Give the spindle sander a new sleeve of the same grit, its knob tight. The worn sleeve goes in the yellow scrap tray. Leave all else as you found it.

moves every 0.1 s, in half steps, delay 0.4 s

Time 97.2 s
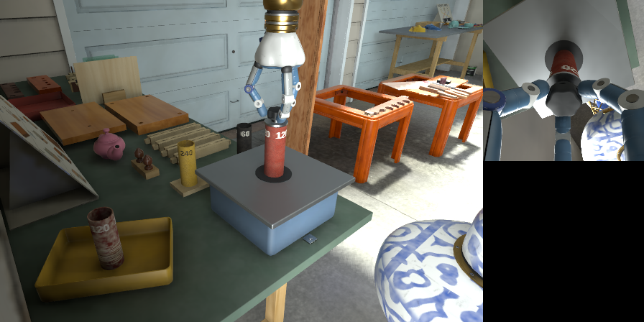C528 R517548401500600501598500480036t500474646i522514646m477512646e582466354

R502500501500398500500t500499500m499501500
R502500501500398500500t500498500i501501500m499501500
R500500500500396500500
R500500500500398500500
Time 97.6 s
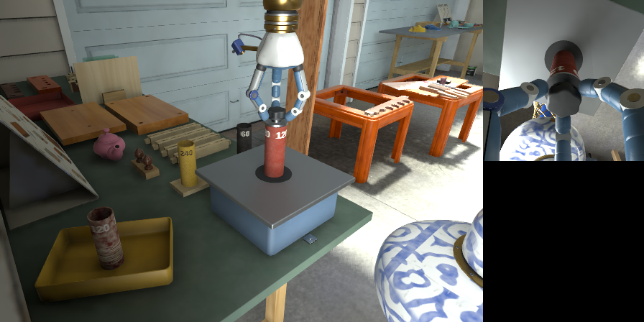C528 R517548400500600501584500554038t500473646i523513646m477513646e584466356

R500500500500398500500t500499501
R500500500500398500500i501500501
R500498500500398500500
R500498500500398500500
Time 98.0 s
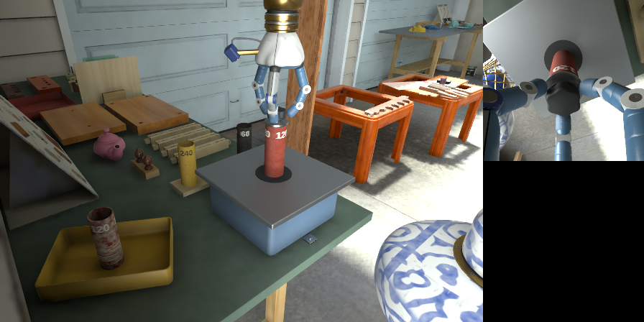C528 R517548400499600500521500598040t500472646i524514646m476514646e584466357

R500500500500398500500
R500500500500398500500e508504517
R500500500501398498500
R502500501500398500500
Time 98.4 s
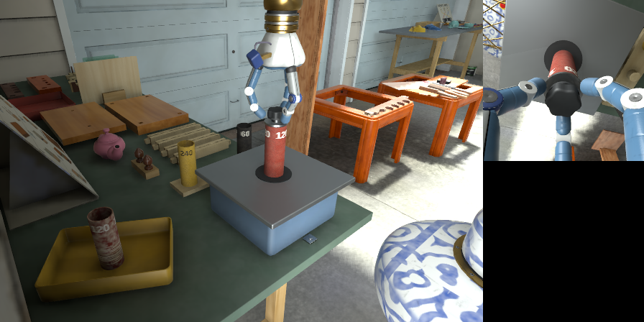C528 R518548399499600500455500590042t500471647i525515647m475514646e585466358

R500500500498398499500
R500498500500398500500
R500500500500398500500
R500500500500398500500
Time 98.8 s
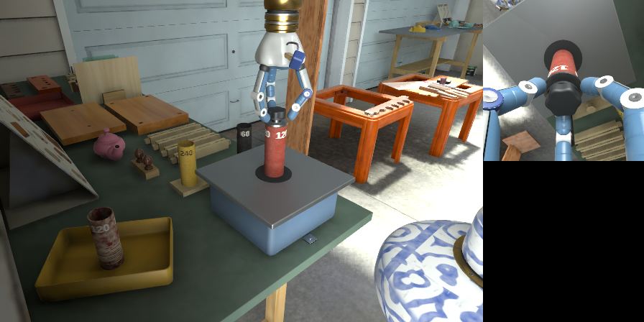C528 R519548399499600500405499532042t500471647i525515647m475514646e587467361

R500500500500396500500
R500500500500398500500
R500498500500398500500
R500500500500402500500
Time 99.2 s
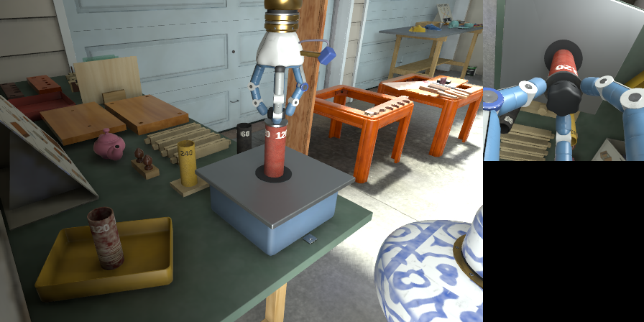C528 R520548400500600499414500449042t500471647i525515647m475514646e588467363

R500500500500414500500e511506520
R500500500500432500500
R502500501500460500500
hold
